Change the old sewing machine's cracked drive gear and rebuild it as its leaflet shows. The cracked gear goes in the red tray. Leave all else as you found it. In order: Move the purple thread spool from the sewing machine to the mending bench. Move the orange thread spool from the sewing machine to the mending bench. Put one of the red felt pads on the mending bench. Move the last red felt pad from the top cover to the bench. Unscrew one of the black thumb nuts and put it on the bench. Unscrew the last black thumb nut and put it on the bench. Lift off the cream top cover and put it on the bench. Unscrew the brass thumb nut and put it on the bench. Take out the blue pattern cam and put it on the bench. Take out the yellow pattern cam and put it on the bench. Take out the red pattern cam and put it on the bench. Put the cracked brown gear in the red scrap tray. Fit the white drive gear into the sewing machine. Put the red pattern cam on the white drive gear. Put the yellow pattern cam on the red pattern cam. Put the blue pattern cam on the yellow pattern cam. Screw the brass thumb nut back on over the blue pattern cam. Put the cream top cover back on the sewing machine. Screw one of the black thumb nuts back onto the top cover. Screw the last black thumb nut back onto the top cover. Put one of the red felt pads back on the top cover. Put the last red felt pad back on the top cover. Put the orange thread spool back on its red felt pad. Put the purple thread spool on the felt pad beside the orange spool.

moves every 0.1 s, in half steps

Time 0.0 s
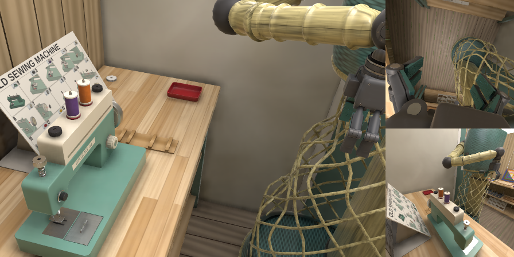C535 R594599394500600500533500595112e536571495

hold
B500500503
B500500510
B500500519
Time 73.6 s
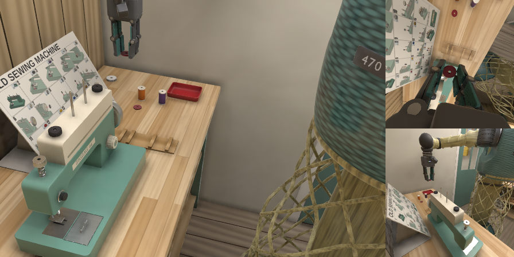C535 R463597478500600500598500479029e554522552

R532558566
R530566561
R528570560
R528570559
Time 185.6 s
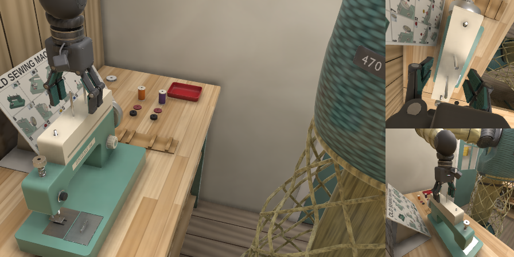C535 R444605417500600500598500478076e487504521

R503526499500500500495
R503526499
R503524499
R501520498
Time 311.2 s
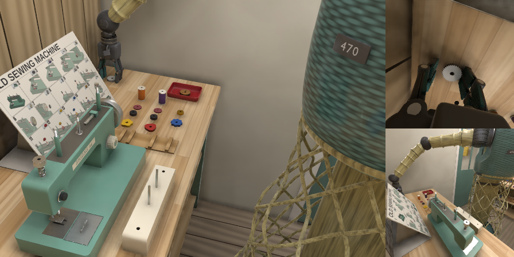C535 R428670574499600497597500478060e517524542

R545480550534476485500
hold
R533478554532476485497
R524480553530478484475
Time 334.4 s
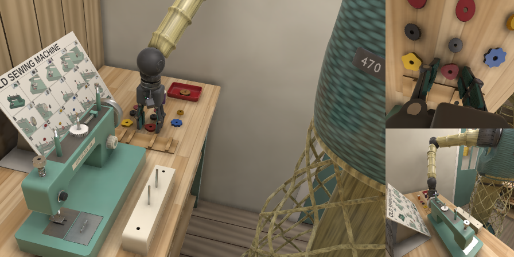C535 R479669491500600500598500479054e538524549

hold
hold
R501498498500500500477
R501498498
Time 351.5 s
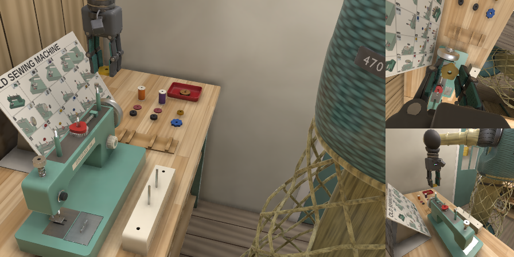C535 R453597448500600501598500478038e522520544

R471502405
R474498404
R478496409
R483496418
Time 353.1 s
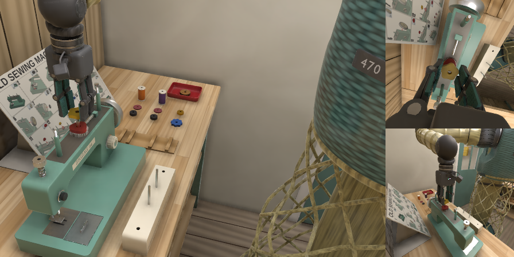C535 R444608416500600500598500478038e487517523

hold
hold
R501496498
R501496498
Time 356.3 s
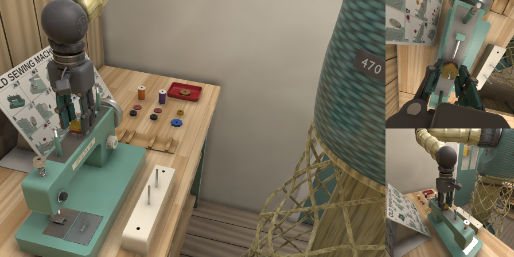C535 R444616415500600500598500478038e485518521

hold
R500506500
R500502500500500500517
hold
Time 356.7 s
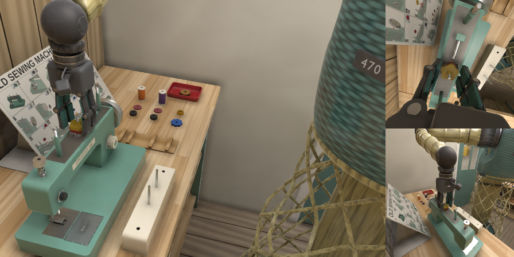C535 R443617416500600500598500478056e485518521

hold
hold
R503498499
hold
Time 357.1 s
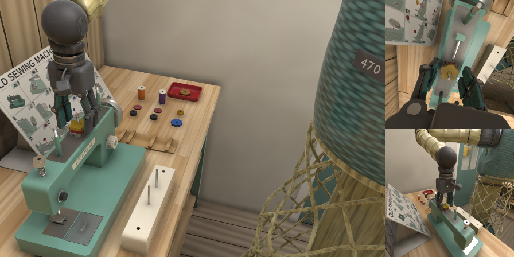C535 R444617416500600500598500478055e485518521

hold
hold
R500482500
R502462501
R503446499
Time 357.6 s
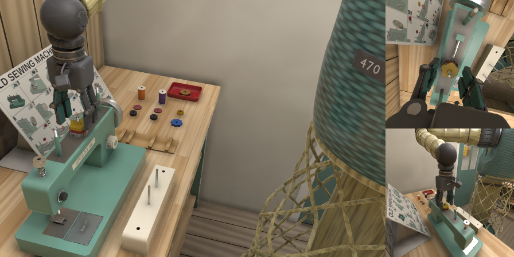C535 R443613416500600500598500478055e486517522

R502440501
R503440508
R506448522
R515468549
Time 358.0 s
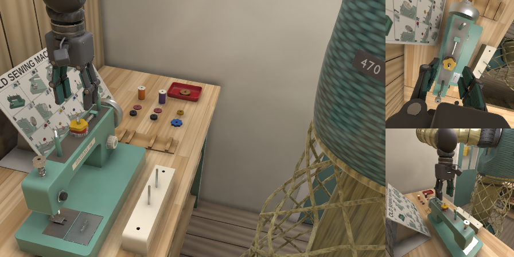C535 R444600418500600500598500478055e491516526

R524488574
R528500586e586512555
R527504588
R529504591e595508548
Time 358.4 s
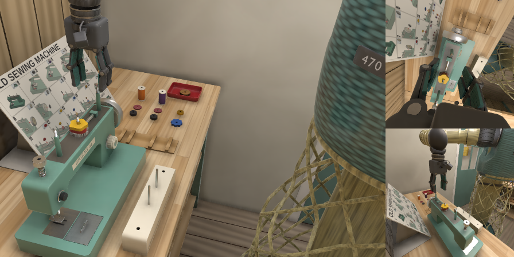C535 R449599437500600500598500478055e510519538

R530502593
R533500597
R534500593
R538508590
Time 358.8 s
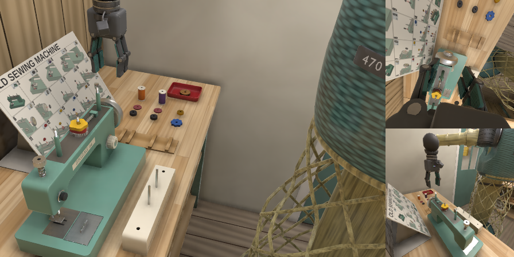C535 R456600458500600500598500478055e533521548

R542518585
R547532577
R553544568
R557556557e575492510
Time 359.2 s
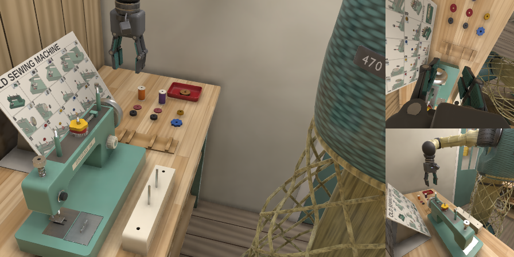C535 R466607476500600500598500478055e555522552

R559562547
R562562544
R566562541
R566568539
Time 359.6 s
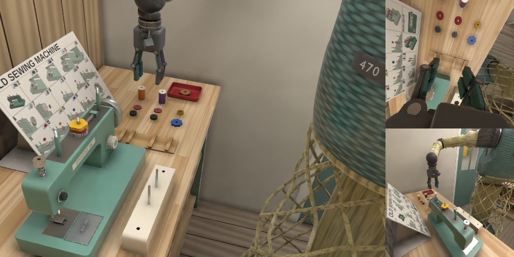C535 R480621486500600500598500478055e570520554

R562568539
R558566542
R560564543
R554562537
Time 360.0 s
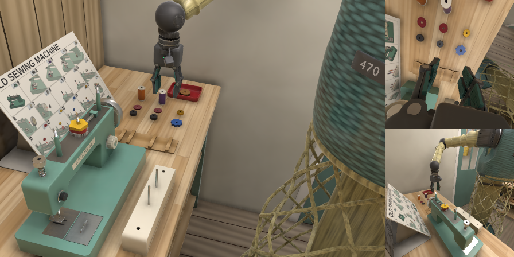C535 R493636496500600500598500478055e580519553

R545558528
R531554521
R520552514
R510552506e487520499
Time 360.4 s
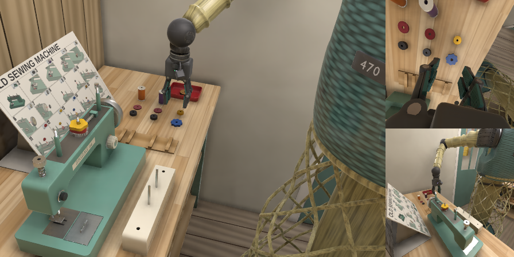C535 R500649501500600500598500478055e582520553

R506552502
R503554499
R501552498
R499542497
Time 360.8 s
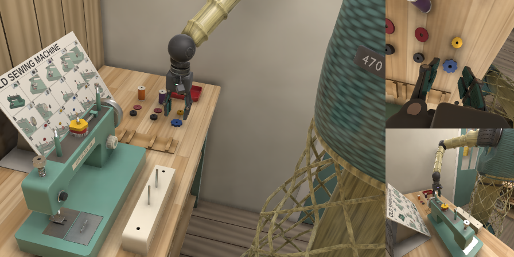C535 R501661501500600500598500478055e576525553

R501530498
R501514498
hold
hold
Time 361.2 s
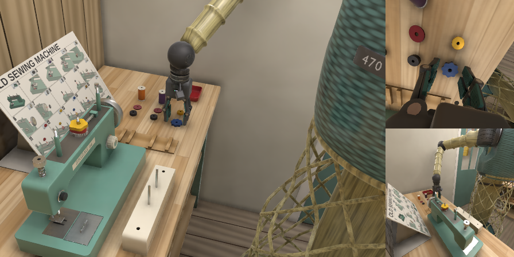C535 R501666501500600500598500478055e573527553

hold
R500504500
R503508499
R503510499
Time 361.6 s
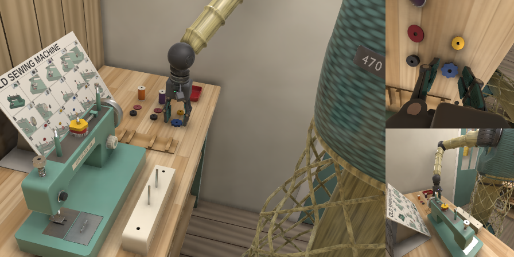C535 R501667501500600500598500478055e572527553

R501510498e498510499
R501510498
R500508500
hold
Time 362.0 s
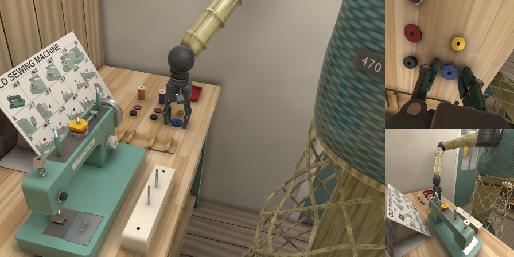C535 R501669501500600500598500478055e572529553

hold
R501500498500500500476
hold
hold
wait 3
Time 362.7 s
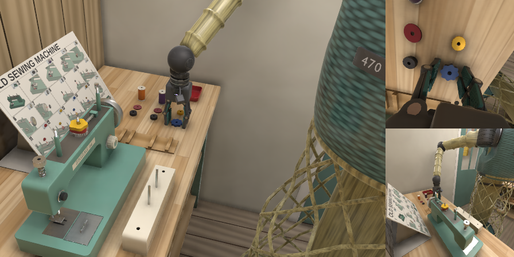C535 R501669501500600500598500478040e571529553

hold
hold
hold
hold
R500488500500500500504
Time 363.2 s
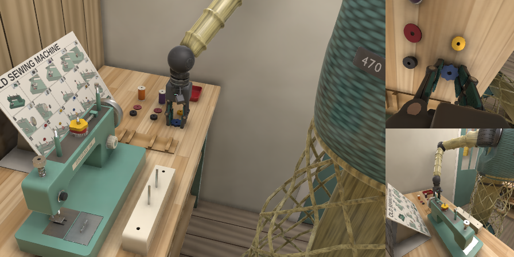C535 R501669501500600500598500478038e571529553

R502476501
R503464499
R501456498
R499448497
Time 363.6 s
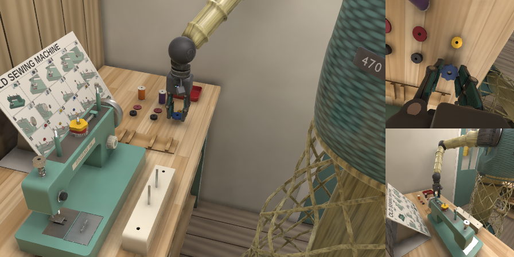C535 R501660501500600500598500478038e576525553

R499444497e532480500
R499444497
R495446496
R486448492
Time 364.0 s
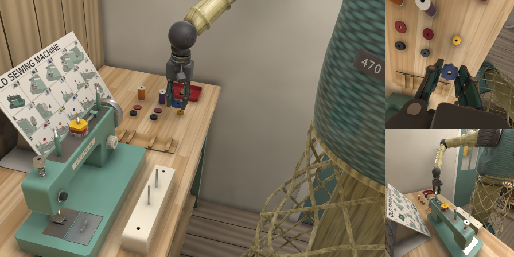C535 R500648500500600500598500478038e582520553

R478448485
R466444478
R455440472
R449434467
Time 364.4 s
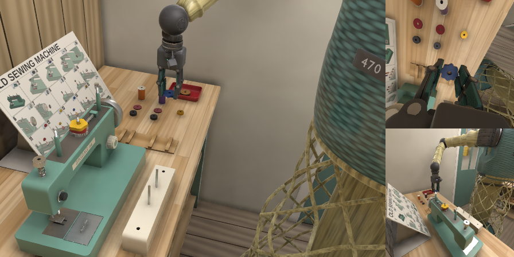C535 R492635495500600500598500478038e580518553

R443432465
R440432461
R439430459
R440430457
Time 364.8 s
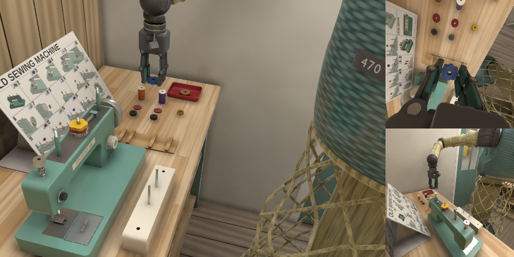C535 R479620487500600500598500478038e571519554

R442432456
R442432456
R444436452
R445442444
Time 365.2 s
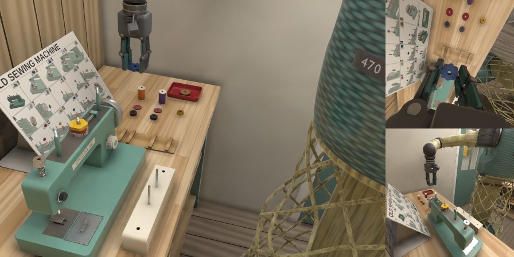C535 R467605476500600500598500478038e558520553

R448450436
R451460427
R455468418
R462482412
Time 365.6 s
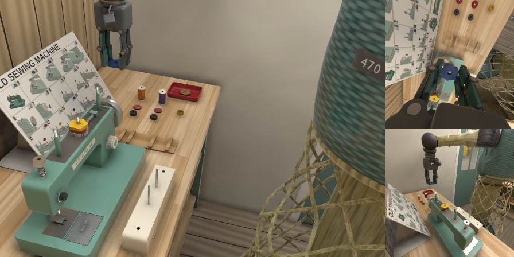C535 R457597460500600500598500478038e538521549

R468494408
R471500405
R474500404
R473498405
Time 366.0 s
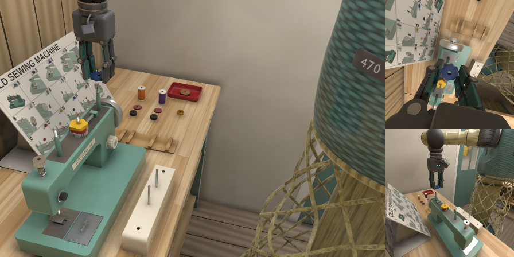C535 R450597439500600500598500478038e515519541

R473498410
R477498416
R480498425
R483502440
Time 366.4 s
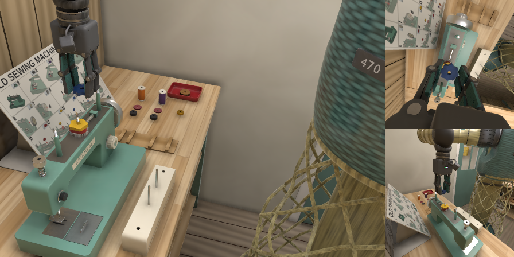C535 R445597421500600500598500478038e496517530

R488508454
R492518471
R497524486
R500528496
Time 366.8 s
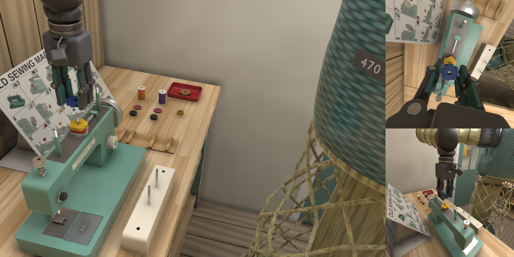C535 R444602416500600500598500478038e489517524

R501530498
R501528498
R501522498
R501512498
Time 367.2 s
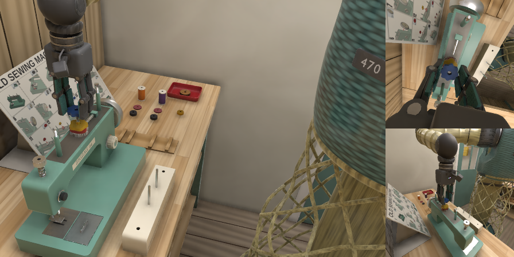C535 R443607416500600500598500478038e488517523

hold
hold
R501502498
R501508498
R501510498
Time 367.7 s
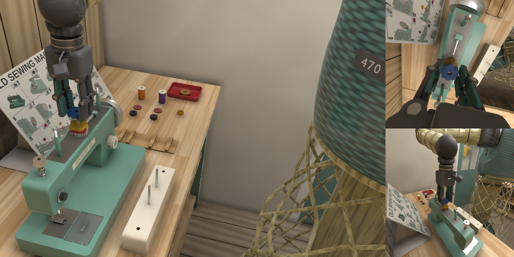C535 R443608416500600500598500478038e487518523

R501510498
R503508499
R503508499
R501510498
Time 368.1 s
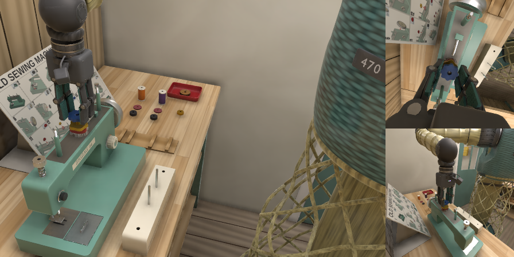C535 R444611416500600500598500478038e487518522

R501508498
R500504500
hold
hold
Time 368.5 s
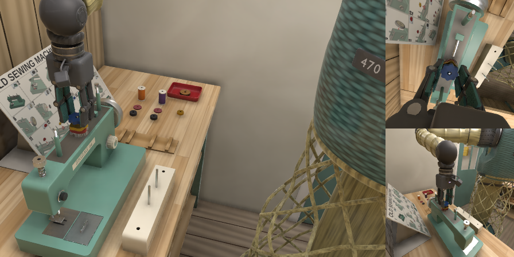C535 R443612416500600500598500478038e487518522

hold
R501504498
R501508496
R503510499
